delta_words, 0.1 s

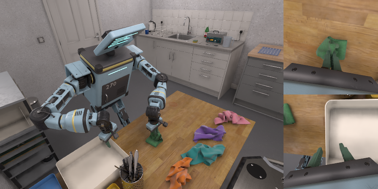R -217 754 646, 7 99 12, -51 14 -85, 55. L 64 816 766, 11 99 10, -74 15 -66, 5. Base. Camera 1651, -2 54 84, 100 4 0

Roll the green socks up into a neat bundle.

R right 0 L left 14 down 12 near 9 tipaway 2 ccw 5 tipright 3 close 2 B500500500
